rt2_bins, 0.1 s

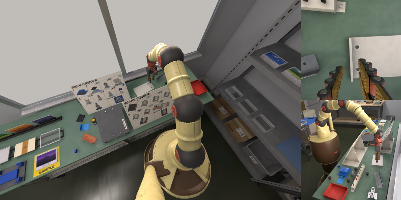R 736 78 93, 0 0 -100, -40 92 0, 30. Base. Camera 45 184 953, 47 -7 -88, -13 -99 0

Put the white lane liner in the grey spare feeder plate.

0 128 128 126 128 128 128 197 128 128 128
